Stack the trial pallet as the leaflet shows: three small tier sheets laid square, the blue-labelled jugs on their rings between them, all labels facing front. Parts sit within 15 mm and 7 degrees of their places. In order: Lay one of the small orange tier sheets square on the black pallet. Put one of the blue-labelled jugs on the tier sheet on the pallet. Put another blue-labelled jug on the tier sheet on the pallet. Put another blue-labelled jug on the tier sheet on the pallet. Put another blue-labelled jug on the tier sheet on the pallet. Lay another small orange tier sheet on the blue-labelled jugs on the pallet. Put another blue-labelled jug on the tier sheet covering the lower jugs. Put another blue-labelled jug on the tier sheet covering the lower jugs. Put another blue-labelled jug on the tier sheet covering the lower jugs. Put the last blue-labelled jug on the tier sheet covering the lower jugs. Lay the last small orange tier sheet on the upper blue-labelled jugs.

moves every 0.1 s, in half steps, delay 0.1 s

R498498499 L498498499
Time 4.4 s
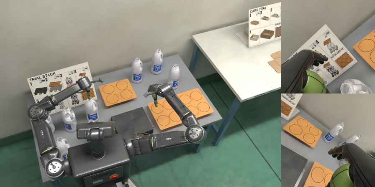C552 R535842506500600500467500594096t515488623i521606624m504606625r487607622l472604602e583800419 L431848522500600500533500406096t515512623i521394624m504394625r487393622l472396602e377815456

R498496499 L498496499
R498488499e500492500 L498490499e502490501
R498480499e500482500 L498480499e502482501
R498470499e500472500 L498472499e502472501
R498464499e500466500 L498466499e502466501
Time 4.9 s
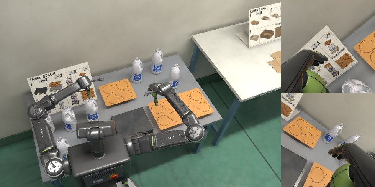C552 R535839506500600500467500594096t515488623i521606624m504606625r487607622l472604602e583798419 L431845522500600500533500406096t515512623i521394624m504394625r487393622l472396602e377813456

R498454499e500462500 L498456499e502458501
R498448499e500460500 L498448499e504454500
R498450499e500460500 L499450497e504456500
R498456499e500462500 L499456497e502460501
R498462499e502462501 L498462499e502462501
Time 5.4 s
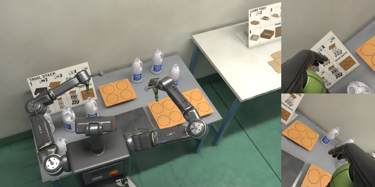C552 R535827506500600500467500594096t515488623i521606624m504606625r487607622l472604602e583788419 L431833522500600500533500406096t515512623i521394624m504394625r487393622l472396602e377803456

R498458499e502460501 L498458499e502458501
R498454499e500458500 L498456499e502456501
R498456499e501460498 L498458499e502458501
R499458497e500460500 L498458499e502460501
R498458496e501460498 L499458497e502460501
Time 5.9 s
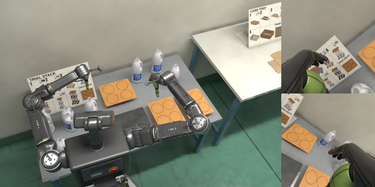C552 R535816506500600500467500594096t515488623i521606624m504606625r487607622l472604602e583777419 L431822522500600500533500406096t515512623i521394624m504394625r487393622l472396602e377792456

R497456498e500458500 L499456497e502458501
R498456499e500458500 L497458498e500458500
R498454499e500460500 L497454498e502456501
R499456497e500462500 L499456497e502458501
R499460497e500462500 L499458497e502460501
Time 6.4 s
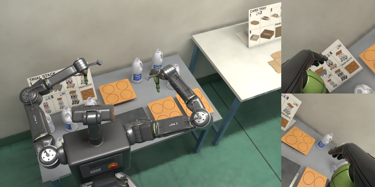C552 R535805506500600500467500594096t515488623i521606624m504606625r487607622l472604602e583766419 L431811522500600500533500406096t515512623i521394624m504394625r487393622l472396602e377780456

R499460497e500462500 L499460497e502462501
R498460499e500462500 L498462499e502462501
R497458498e502462501 L498460499e502462501
R498456496e502460501 L498456496e502458501
R499452497e501458498 L498452496e502456501
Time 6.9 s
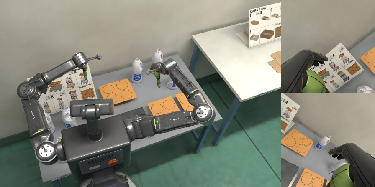C552 R535795506500600500467500594096t515488623i521606624m504606625r487607622l472604602e583755419 L431800522500600500533500406096t515512623i521394624m504394625r487393622l472396602e377770456

R499456497e500458500 L498456496e502458501
R498458496e500458500 L499458497e502458501
R498456496e500458500 L499456497e502458501
R499456497e500460500 L499456497e502458501
R499456497e500460500 L499458497e502458501
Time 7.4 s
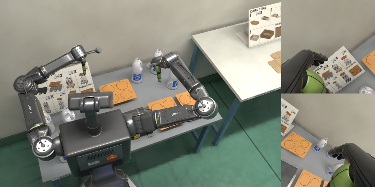C552 R535783506500600500467500594096t515488623i521606624m504606625r487607622l472604602e583744419 L431789522500600500533500406096t515512623i521394624m504394625r487393622l472396602e377758456

R499460497e502460501 L499460497e502460501
R498466496e502460501 L498466496e499464502
R498476496e502470501 L498476496e499474502
R498486496e500486500 L498488496e502486501
hold
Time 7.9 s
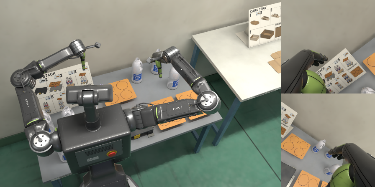C552 R535775506500600500467500594096t515488623i521606624m504606625r487607622l472604602e583733419 L431781522500600500533500406096t515512623i521394624m504394625r487393622l472396602e376748456

hold
R499494497 L499494497
hold
hold
hold
Li501500500r500505501
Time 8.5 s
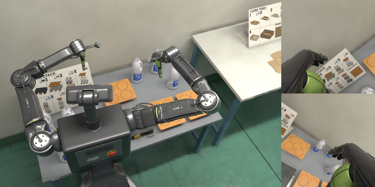C552 R535775506500600500467500594096t515488623i521606624m504606625r487607622l472604602e583733419 L431781522500600500533500406096t515512623i521394624m504394625r487393622l472396602e377748456

Lm501500500r500528499l501515506
Li502500500m502500500r501560478l505546502
Lr502560452l507564478
Lr504536447l506549454
Ll503521458
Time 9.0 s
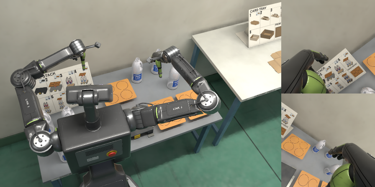C552 R535775506500600500467500594096t515488623i521606624m504606625r487607622l472604602e583733419 L431781522500600500533500406096t515512623i523395624m506394625r490458589l477453595e377748456

Ll500500478
Ll500498493
Lr500500499
Ri501500500r500495501 Ll501500498
Rm501500500r500472499l501485506
Ri502500500m502500500r501440477l505454502
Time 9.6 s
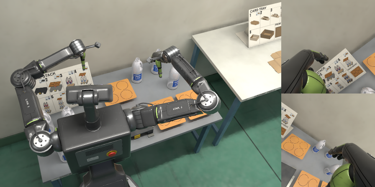C552 R535775506500600500467500594096t515488623i521606624m504606625r487606622l472604602e583733419 L431781522500600500533500406096t515512623i523394624m506394625r490460566l478461561e377748456

Rr502441452l507436478
Rr504464447l506451454
Rr502491466l504479458
Rl501499479
Rr500501497l500501493
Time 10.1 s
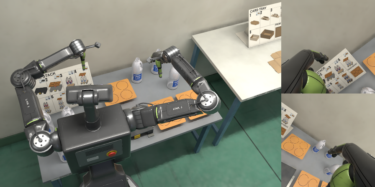C552 R535775506500600500467500594096t515488623i523606624m506606625r490540570l478537567e583733419 L431781522500600500533500406096t515512623i523394624m506394625r490460566l479461560e377748456

Rr500500499l500501497
L501500494499500497500
Rl501500498 L507504493498500492500
Rl501500499 L515510491496500483500e496508500
L525516487491502476500e491510499
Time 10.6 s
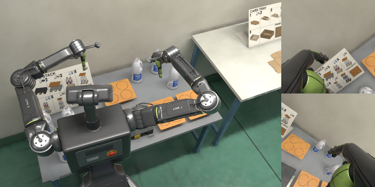C552 R535775506500600500467500594096t515488623i523606624m506606625r490540566l478539560e583733419 L432781522502600499533498406096t515512623i523394624m506394625r490460566l479461560e376749456

L532518482489500468500e488516500
L538520476486498461500e485520498
L546520472483498455500e483526497
L554512465480496445500e482530496
L557504460474492439500e478532494
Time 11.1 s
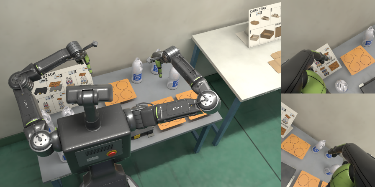C552 R535775506500600500467500594096t515488623i523606624m506606625r490540566l479539560e583733419 L443787517533594488529478407096t515512623i523394624m506394625r490460566l479461560e372753455

L558496459470490434500e476536493
L558482459464486429500e475538491
L554468458458482423500e472542488
L545452462452478418500e472544485
L532440468444474416500e469548481
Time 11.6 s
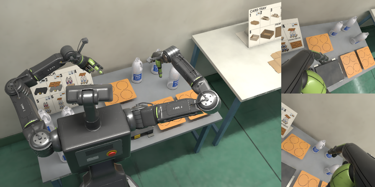C552 R535775507500600500467500594096t515488623i523606624m506606625r490540566l479539560e583733419 L461782506582550473512438423096t515512623i523394624m506394625r490460566l479461560e366763453

L517426480438472415500e472548480
L497420493430470415500e469550474
L477420507424468413500e470552472
L455422524418468412500e471550468
L433442541413468413500e473554467
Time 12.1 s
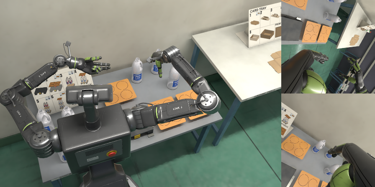C552 R535775506500600500467500595096t515488623i523606624m506606625r490540566l479539560e583733419 L464760504593465495465412469096t515512623i523394624m506394625r490460566l479461560e357775446

L413454554408468413500e474550463
L395482564404468412500e476554459
L377506570404466412500e478550456
L369542567403466414500e477550453
L367572559403466414500
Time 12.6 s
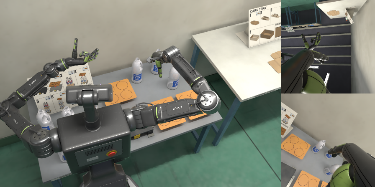C552 R535775506500600500467500594096t515488623i523606624m506606625r490540566l479539560e583733419 L438751522538437568410458511096t515512623i523394624m506394625r490460566l479461560e350787436

L374598544402466416500
L385618526404468420500e483536452
L400634502406470423500e486534451
L416642481409470430500e487532452
L429642463412470434500e489526453
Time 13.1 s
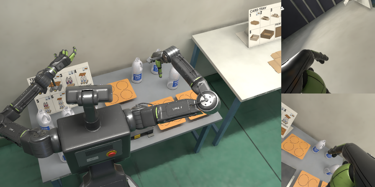C552 R535775506500600500467500594096t515488623i523606624m506606625r490540566l479539560e583733419 L404782534487513598408534484096t515512623i523394624m506394625r490460566l479461560e344798423

L441640447416468439500e491522454
L447628437419468448500e492518460
L450616432427468458500e494516464
L454598434436470467500e496514469
L455580439444472477500e499512476
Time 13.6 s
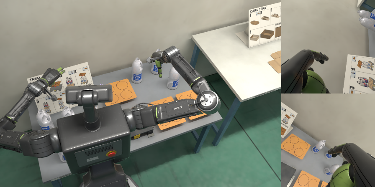C552 R535775506500600500467500594096t515488623i523606624m506606625r490540566l479539560e583733419 L388821519490583555443541429096t515512623i523394624m506394625r490460566l479461560e342804411

L457568443451474484500e500510481
L462556448459478486500e499508483
L467544454466482491500e499508486
L473532460472486492500e500506488
L479524466478488494500e501506491
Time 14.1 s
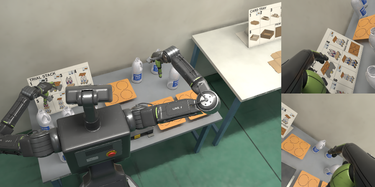C552 R535775506500600500467500594096t515488623i523606624m506606625r490540566l479539560e583733419 L378839503497599514467512407096t515512623i523394624m506394625r490460566l479461560e341806405

L485516474483492497500e501504494
L492512483489494498500
L496504491494498499500
hold
hold
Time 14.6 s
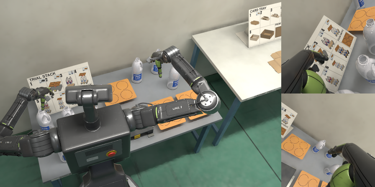C552 R535775506500600500467500594096t515488623i523606624m506606625r490540566l479539560e583733419 L375844497500600500473500404096t515512623i523394624m506394625r490460566l479461560e342807403

hold
hold
hold
L499494497
hold
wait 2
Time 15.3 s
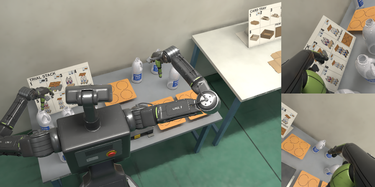C552 R535775506500600500467500594096t515488623i523606624m506606625r490540566l479539560e583733419 L375843496500600500473500404096t515512623i523394624m506394625r490460566l479461560e341807403

hold
R496502502501500503500
R488506512500502507500e505512519
R482512522498504511500e508520533
R474518531498504515500e510528544
R466524540499506521500e514538553
R457532546498510527500e513548562
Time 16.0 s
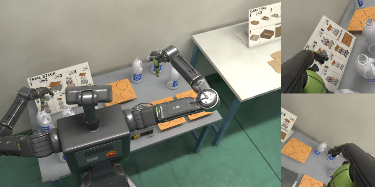C552 R531778511492600499469499595096t515488623i523606624m506606625r490540566l479539560e585737426 L374843496500600500473500404096t515512623i523394624m506394625r490460566l479461560e341807404

R451538549496512530500e510556567
R447544552493512534500e506568570
R441546550493514538500e502578569
R437552548488516542500
R437556546487518544500
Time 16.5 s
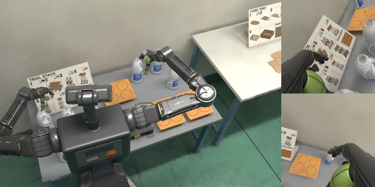C552 R517789525464593496480496598096t515488623i523606624m506606625r490540566l479539560e587754444 L375844497500600500473500404096t515512623i523394624m506394625r490460566l479461560e341807403

R436558543484520544500
R437558537483522543500e480602544
R442560530481522542500e475604534
R448558524480522540500e471600524
R452552520480520537500e469588516
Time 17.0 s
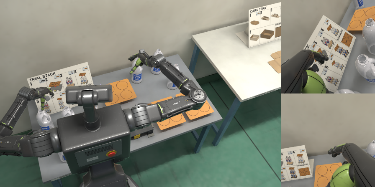C552 R499804537429570493498508600096t515488623i523606624m506606625r490540566l479539560e583780457 L375844496500600499473500404096t515512623i523394624m506394625r490460566l479461560e341807403

R458550514480518532500e469580509
R466544510483518527500e472570504
R472538507486516522500e477558500
R479528504489510517500e479544499
R486516501493506512500e485528498
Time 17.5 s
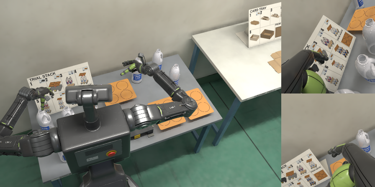C552 R488817541411545497510526596096t515488623i523606624m506606625r490540566l479539560e576800459 L375844496500600499473500404096t515512623i523394624m506394625r490460566l479461560e341807403

R494508499496504507500e491516499
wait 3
R499498497
hold
R498496496
hold
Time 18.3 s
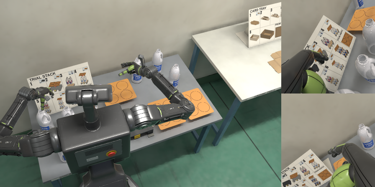C552 R486819542408540498511530595096t515488623i523606624m506606625r490540566l479539560e574804459 L374843496500600500473500404096t515512623i523394624m506394625r490460566l479461560e341807403

hold
hold
L483500485t500495501i500506501m500505500
L464504471502502501500t500490501i500508501m500511500
L446506457502504501500t500492501i501507501m500512500
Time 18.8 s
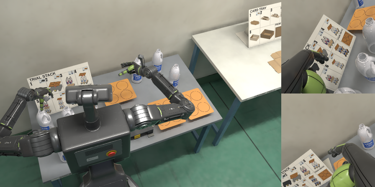C552 R486819542408540498511530595096t515488623i523606624m506606625r490540566l479539560e574804459 L372844495500600500473500404096t515510624i523398625m506396625r490460566l479461560e341807402

L434508447500506500500t500489500i501510500m500512500
L422508443500506500500t500498500i500501500m501500500l500500499
L418508442500506500500t500492501i500504500m500502500r500500498l500500498
L417508440500508500500t500491500i500508500m500510500r500499500l500500499
L417506437500508500500t500488500i500511500r500499500
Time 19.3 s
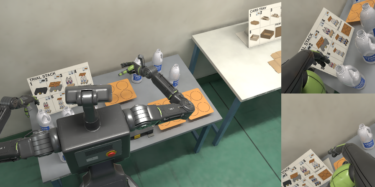C552 R486818541408540498511530595096t515488623i523606624m506606625r490540566l479539560e574804459 L353846481500600500468500405077t515498625i524406626m506407625r490460565l479461559e335798386

L415502436500506500500t500491500i500511500m500511500r500500501l500500501
L416500439500506500500t500497500i500502500m500502500
L417502437498506499500t500490499i500505500m500505499r500500498l500500498
L418506435498508499500t500500499i500501500m500502500r500500499l501500500
L417508437500508500500t500493499i500506499m500506499r500500498l501500499
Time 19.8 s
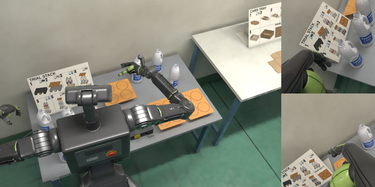C552 R486819541408540498511530595096t515488623i523606624m506606625r490540566l479539560e574804459 L330847465500600500462500407050t515484624i524418626m506420625r490460565l478461559e333786372

L418510438500506500500t500503500i500501499m500499500r500500501l500500501
L417510440500506500500i500500499l500500501
L419508441500508500500i500498501
L428506446499508502500i500499501
L436504451499506502500
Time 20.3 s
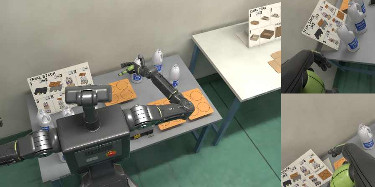C552 R486819541408540498511530595096t515488623i523606624m506606625r490540566l479539560e574804459 L307850449501600501456501410051t515486624i524419625m506420625r490460566l479461560e333782368

L452502463
L467502477500502500500
L486500489
hold
hold
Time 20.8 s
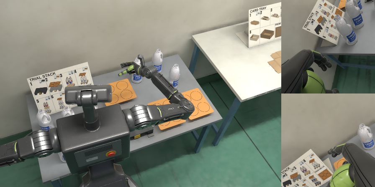C552 R485818541408540498511530595096t515488623i523606624m506606625r490540566l479539560e574804459 L297851442501600501454501411051t515486624i524420626m506420625r490460566l479461560e333786370

hold
hold
L501498498
B502495501
B504485501
B508473502
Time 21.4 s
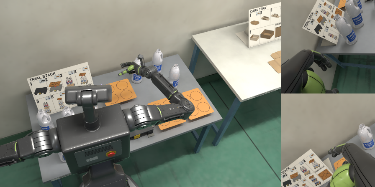C552 R485818541408540498511530595096t515488623i523606624m506606625r490540566l479539560e574804459 L298852442501600501454501411051t515486624i524420626m506420625r490460566l479461560e333785370

B511463503
B514455505
B515448505
B517442506
B518438506
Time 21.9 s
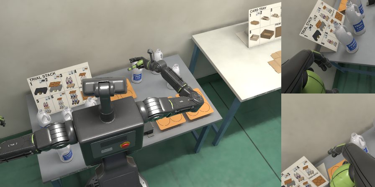C552 R502819555408540497510530595096t515488623i523606624m506606625r490540566l479539560e591804473 L315851453500600500455500411051t515486624i524420626m506420625r490460566l479461560e351785381

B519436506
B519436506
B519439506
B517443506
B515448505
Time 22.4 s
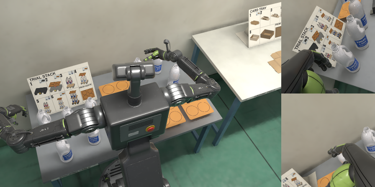C552 R526819576408540495508530595096t515488623i523606624m506606625r490540566l479539560e617804497 L342851470500600500457500410051t515486624i524420626m506420625r490460566l479461560e380786399

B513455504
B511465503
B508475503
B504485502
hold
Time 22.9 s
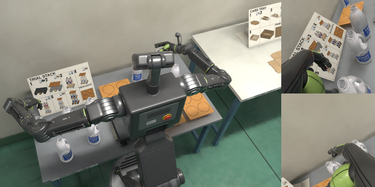C552 R543819591408540493506530595096t515488623i523606624m506606625r490540566l479539560e634804512 L360851482500600500458500409051t515486624i524420626m506420625r490460566l479461560e398785411

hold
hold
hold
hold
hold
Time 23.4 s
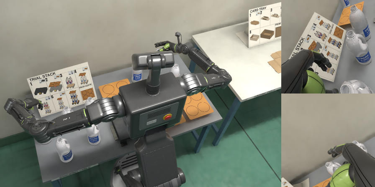C552 R542818591409540493506530595096t515488623i523606624m506606625r490540566l479539560e635804513 L360852482500600501459501409051t515486624i524420626m506420625r490460566l479461560e399785412

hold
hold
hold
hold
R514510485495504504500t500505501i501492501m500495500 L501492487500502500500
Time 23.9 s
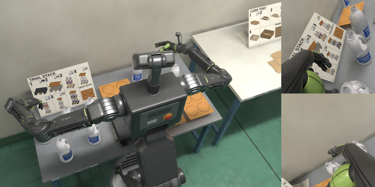C552 R543818591409540493506530595096t515488623i523606624m506606625r490540566l479539560e635804513 L360851482500600500459501409051t515486624i524420626m506420625r490460566l479461560e399785412

R529524468488506509500t500510501i501486501m500489500 L499488476500504500500
R540536450483510513500t500512501i500486501m500488500 L496486465500504500500
R548542438479512515500t500513500i500488500m500488500 L495490459500504500500
R550544434476512516500t500512500i500488500m500488500e540476435 L496496469499504502500
R551544437476512516500t500513500i500489500m500488500e525510421 L499506483500504500500
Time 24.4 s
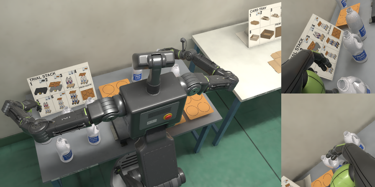C552 R550825582405532496510542590076t515500624i524590626m506594625r490540566l479539560e643798503 L359850476500600500456501410051t515486624i524420626m506420625r490460566l479461560e399781409

R553548437475512518500t500514500i500489500m500488500e515532408 L501508494
R560552434475514518500t500512500i500488500m500488500
R561554427475514518500t500510500i500490500m500488500
R560554422475516518500t500508500i500494500m501495500
R557554420475516518500t500502500i500497500m501495500
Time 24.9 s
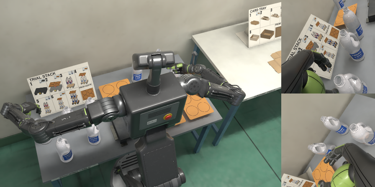C552 R564838564401516503512562577039t515519624i524572626m506575625r490540566l479539560e647804479 L359851474501600500454501411051t515486624i524420626m506420625r490460566l479461560e399782409

R556554424475514518500t500503500m500497500
R553554429476514516500t500501500i500498500m500498500
R553554429477516514500t500501500i500500499m500498500
R552556431477516514500t500502500i500501500
R552562431477516514500i500501500
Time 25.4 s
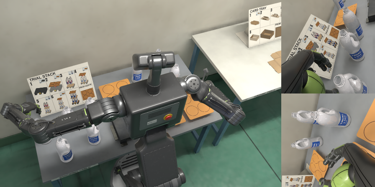C552 R579852545401503516512580559031t515523624i524568625m506570625r490540566l479539560e641809451 L359851473500600501454501411051t515486624i524420626m506420625r490460566l479461560e400782409

R553564434478516512500
R551564433479516511500
R546566430478518510500
R541570426478518510500e473498460
R538572427476518509500
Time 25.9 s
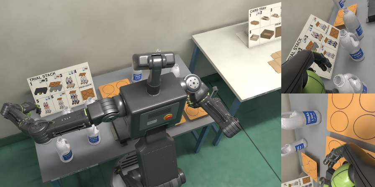C552 R592868526405497532511591540029t515525624i524569625m507569625r490540566l479539560e632810434 L359851473500600501454501411051t515486624i524420626m506420625r490460566l479461560e400782409

R536570430477518507500
R533572431475518506500
R528574432474518505500
R517576438473518502500
R510578445472518499500
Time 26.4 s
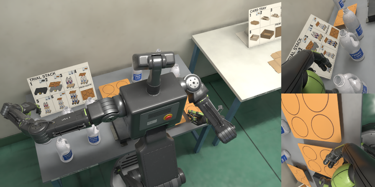C552 R601888507412499548509598517029t515525624i524569625m507569625r490540566l479539560e625811427 L359851473500600501454501411051t515486624i524420626m506420625r490460566l479461560e399781409

R502576452473518498500
R489568458474518496500
R481552474482512496500
R478532494489508495500
R483516504493504496500
